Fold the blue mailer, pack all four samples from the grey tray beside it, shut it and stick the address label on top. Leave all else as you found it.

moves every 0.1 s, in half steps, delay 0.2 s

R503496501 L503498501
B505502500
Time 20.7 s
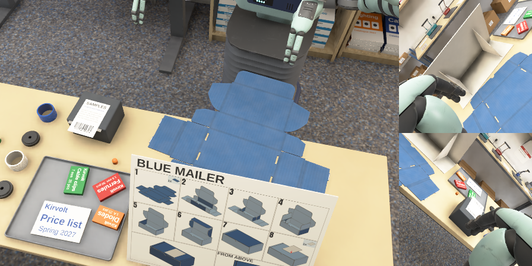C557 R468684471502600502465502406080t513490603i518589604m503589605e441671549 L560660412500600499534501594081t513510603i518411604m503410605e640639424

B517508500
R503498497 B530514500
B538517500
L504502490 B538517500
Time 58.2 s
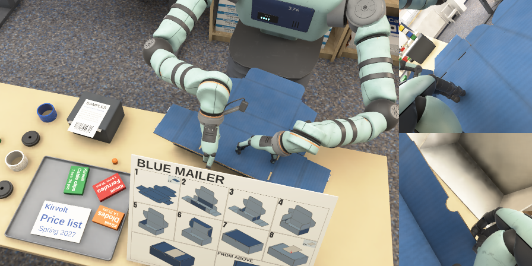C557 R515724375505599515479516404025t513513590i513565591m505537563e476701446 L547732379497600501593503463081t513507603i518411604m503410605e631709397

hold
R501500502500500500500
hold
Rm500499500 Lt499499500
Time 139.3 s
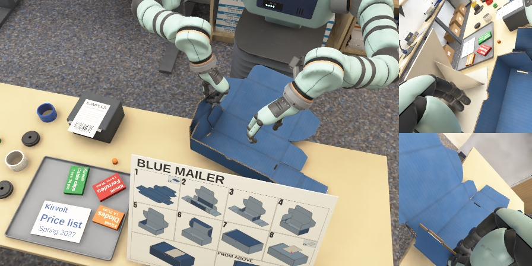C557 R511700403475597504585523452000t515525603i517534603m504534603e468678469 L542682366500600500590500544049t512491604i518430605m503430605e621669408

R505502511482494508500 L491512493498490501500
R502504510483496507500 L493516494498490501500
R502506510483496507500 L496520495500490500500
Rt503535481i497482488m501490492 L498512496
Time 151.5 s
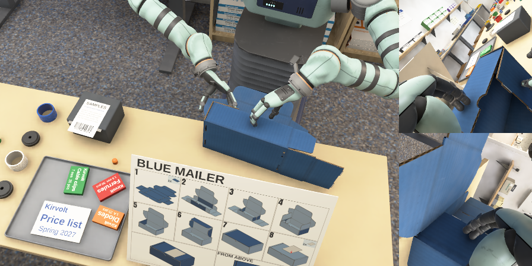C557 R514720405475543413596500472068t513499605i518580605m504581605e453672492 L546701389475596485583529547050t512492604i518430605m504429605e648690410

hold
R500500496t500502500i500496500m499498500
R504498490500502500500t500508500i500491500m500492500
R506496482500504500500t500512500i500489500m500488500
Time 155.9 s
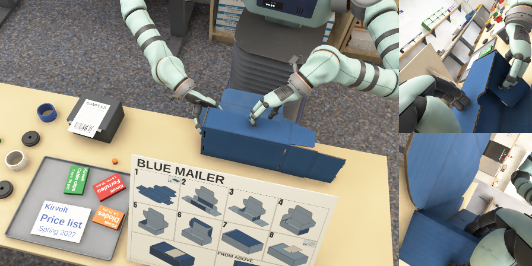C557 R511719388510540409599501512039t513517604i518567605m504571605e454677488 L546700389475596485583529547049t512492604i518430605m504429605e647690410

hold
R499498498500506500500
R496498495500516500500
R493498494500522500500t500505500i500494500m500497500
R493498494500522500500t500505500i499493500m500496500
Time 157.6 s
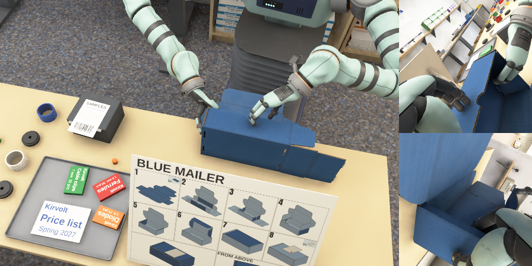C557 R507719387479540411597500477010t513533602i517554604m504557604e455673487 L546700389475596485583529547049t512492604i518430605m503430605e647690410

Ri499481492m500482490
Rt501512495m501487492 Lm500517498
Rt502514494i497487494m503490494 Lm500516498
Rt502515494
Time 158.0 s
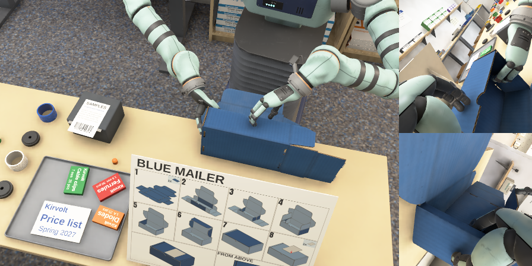C557 R507719387479540411597500477004t513532602i520549604m502549602e455673486 L546700389475596485583529547049t512492604i518430605m504430605e647690410

Rm502491495
Lm500516498
Lm500516499
hold
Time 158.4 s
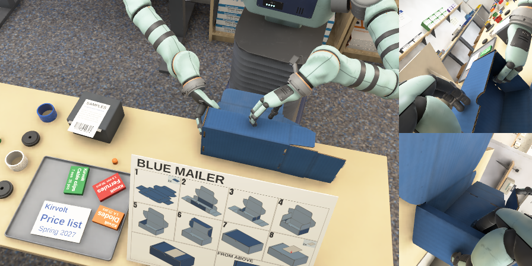C557 R507719387479540411597500477004t513532602i517548604m504548601e455673486 L546700389475596485583529547049t512492604i518430605m504430605e647690410

hold
R502498499500510500500
R504498498500520500500 Lm501516498
R504496498500522500500
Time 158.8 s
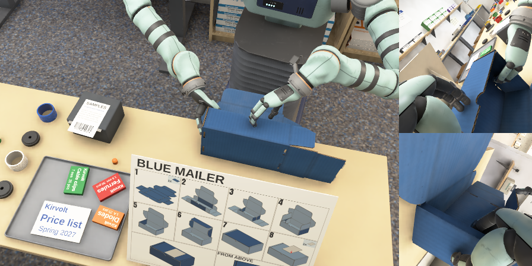C557 R507719387479540411597500477004t513532602i517548604m505548602e455673486 L546700389475596485583529547049t512492604i518430605m503430605e647690410

R504496498499522498500
R504496498497522499500
R502496499500524500500e513500479
R502496499500524500500
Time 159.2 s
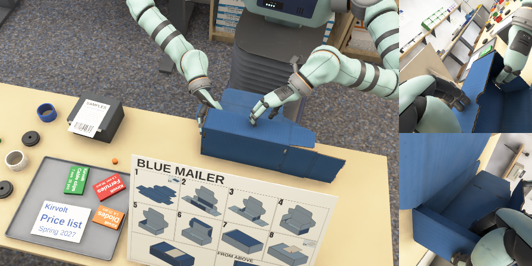C557 R507719387465540415592500462004t513531603i517547603m505548601e457672483 L546700389475596485583529547049t512492604i518430605m503430605e647690410

R502496499500522500500
Lm500515498
R500496500499504498500
hold
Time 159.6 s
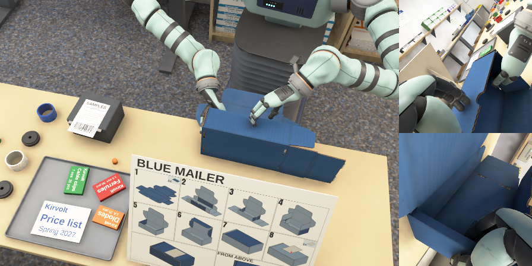C557 R508719388451540423585500447005t513529603i517546603m505548601e460673479 L546700389475596485583529547049t512492604i518430605m504430605e647690410

hold
L503502501
L505486502
L509474501
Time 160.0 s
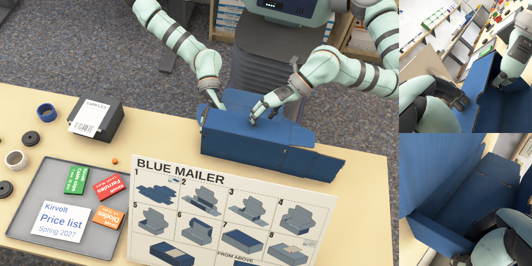C557 R508719388451541423584499446005t513529603i517546603m505548601e460673479 L546700389475596485583529547049t512492604i518430605m503430605e647690410

R501496502 L512464503m500498500
R501496502506498499500 L526458500500510500500m500489501
R502494499514496496500 L543458495499520503500m500487501
R500492496519496494500 L568458486500524504500m500491501
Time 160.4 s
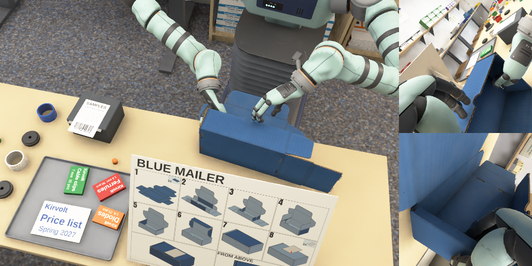C557 R507719387450541423584499445004t512529603i517545603m505547601e460673479 L547696389477596486584527547042t512492604i518430605m504443604e648686409

R499492492519494494500 L585458481500524504500
R499490494519494494500 L590464477500526504500
R498490496521494493500 L583474476499526503500
R499492498523496492500 L566486476499524503500
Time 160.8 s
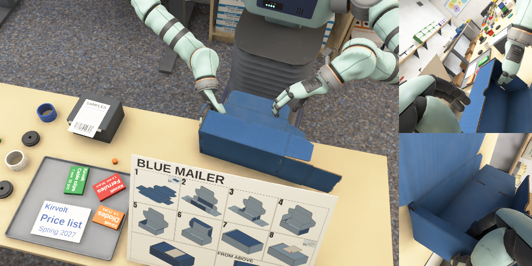C557 R507718386455551427586503449004t513529604i517545603m505546600e461666479 L561687386472596490590529533049t512491604i518430605m504431605e660683413

R499496498524496490500e532440484 L550494481500522504500
R500498500528496488500 L541496483500520504500e503520503
R503498503529494488500 L536496483501520502500
R502498499527496486500 L532500484501520502500
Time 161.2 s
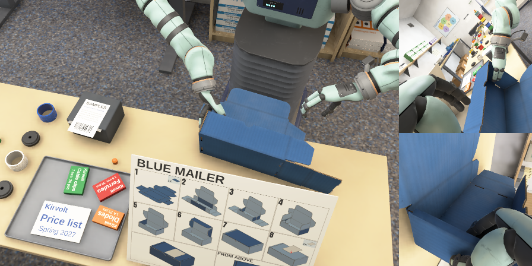C557 R507718385461565435588506453004t513529603i517545603m505546600e465655477 L576683382468594495593533515049t512491604i518430605m504430605e669684417

R495488493521498487500e627400461 L528498484499518503500
R491488495519500490500e584450473 L522500486499516503500
R495500504525498492500e541492478 L515498489501516502500
R495504504525498492500e521510478 L511496491500516500500
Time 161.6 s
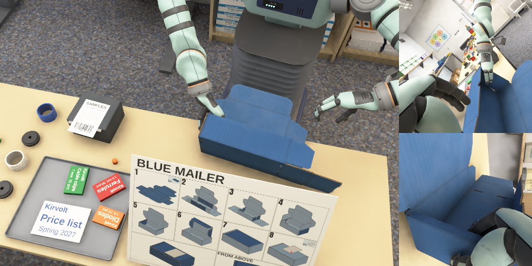C557 R508718385469578446590506456004t512529603i517545603m505545600e484634472 L583683378465594499594535503049t512491604i518430605m504430605e668686417

R494502502525498487500 L511498491500516500500
R496502502526498485500e510524476 L513500490499516503500
R498504501524498485500 L513506490500514504500
R498508501523498484500e498538475 L508510488502514504500
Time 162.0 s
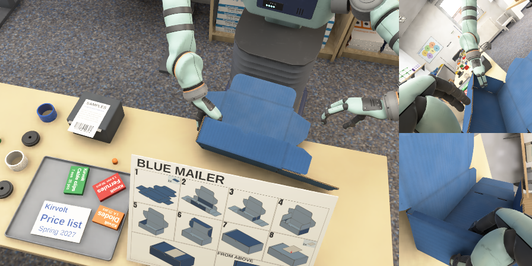C557 R507718385477590462591506460003t513529603i517545603m505545600e490633469 L587683375464593504593536490049t512491604i518430605m504430605e666686416

R496512502525498483500e490548476 L505512487502516504500
R494518502525498483500 L503512486501516502500
R494522502524498481500e488560472 L499514483501514502500
R495526504521498482500 L494514481499512503500
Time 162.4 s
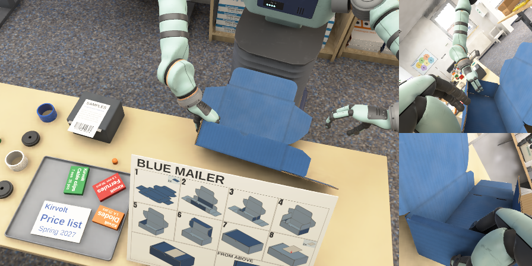C557 R507719385488597479592503462003t511529603i517545602m505545599e490639465 L590685372461592509589540479049t512491604i518430605m504430605e662687414

R492530508517500484500e487560479 L486518478499510503500e447506483
R494536507515502485500 L479524472500508500500
R493536505513502486500 L471524469500508500500e424502480
R498532505513502484500e489556485 L472524470500508500500
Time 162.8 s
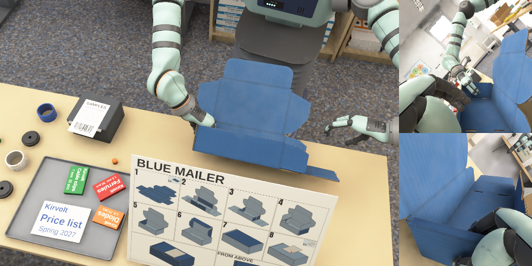C557 R506721386500600494593498463003t509528603i517544602m505545599e488648461 L589690368460591513586542470049t512491604i518430605m504430605e654688411

R500518504511502485500 L475522478498508501500e425486488
R501512506508502488500e495546489 L482516488498506501500
R500506506503502492500t503518493 L487512501
R498512505502502495500 L493512505499502498500
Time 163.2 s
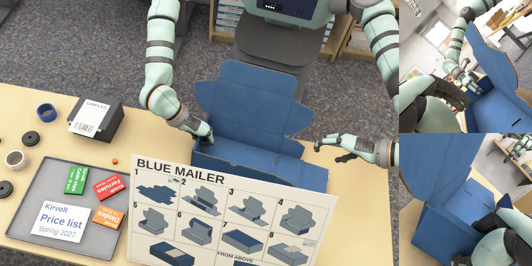C557 R506728386510599505592493461004t511528604i517544602m505546600e487657458 L584696360460590517583543465049t512491604i518430605m504430605e639688408

R498508501500502496500e498534494 L496506502
R501508502t502518493 L497504503e481496502
R499506503499500498500 L498500505
hold
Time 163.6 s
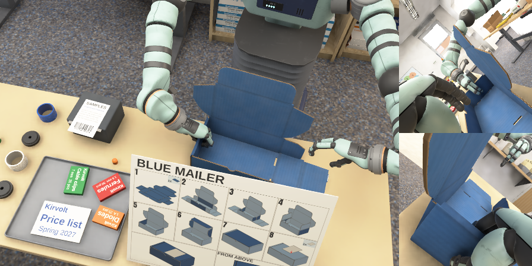C557 R506730387514599508591490459004t512528603i517544602m505546600e485662458 L582699360461590518582543463049t512491604i518430605m504430605e635686408

hold
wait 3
L498496505
hold
hold
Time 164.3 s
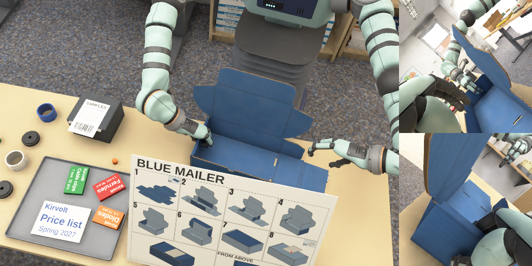C557 R506730387516598508591489459004t511528603i517544602m505546600e485663458 L582699360461590517583543463049t512491604i518430605m504430605e634687408

L500498504
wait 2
R501508502
R501510502502500499500
R500514500e501532493
R500516500502500499500
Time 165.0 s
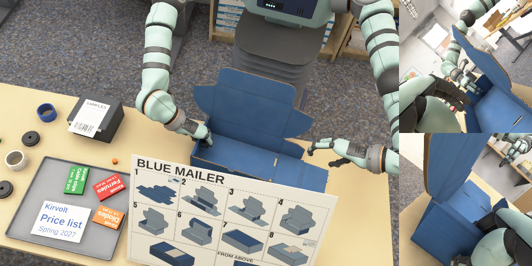C557 R506730387516598508591489459004t512528603i517544602m505546600e485663458 L581699360461590517583543463049t512491604i518430605m504430605e634687408

R498518501502500499500
R499520498503500497500
hold
R500520500500500500500
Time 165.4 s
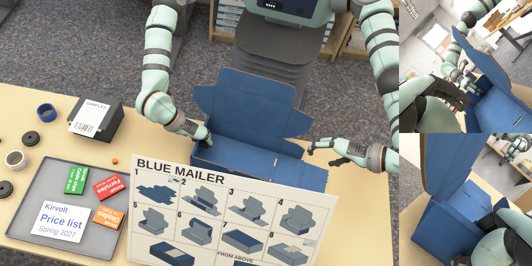C557 R506730387516598510591489459004t512528603i517544602m505546600e485666457 L581699360461590517583543463049t512491604i518430605m504430605e634687408

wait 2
R498520501
R498520501
R498522501
R498524501
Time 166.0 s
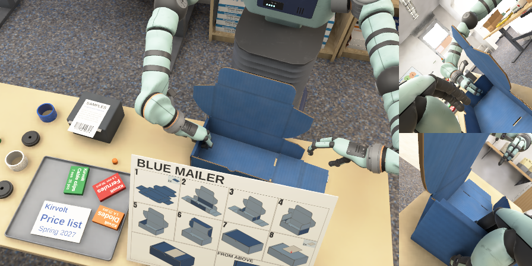C557 R506731386517598511590489459004t512528603i517544602m505546600e486667456 L581699360461590517583543463049t512491604i518430605m504430605e634687408

R498524501
R498524501
R498524501
R498524501
